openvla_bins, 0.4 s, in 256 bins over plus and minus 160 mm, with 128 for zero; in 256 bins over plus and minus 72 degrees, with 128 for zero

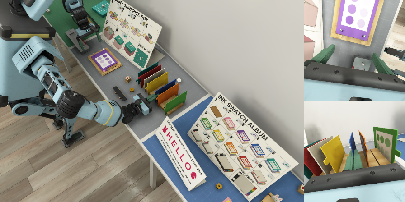R 28 -32 1321, 80 -50 32, 60 68 -43, 1. L -383 -359 1533, 15 69 71, -79 52 -33, 110. Base. Camera 1168, 0 -54 -84

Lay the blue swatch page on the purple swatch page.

127 117 111 128 128 128 0 128 128 128 128 128 128 255 128 128 128
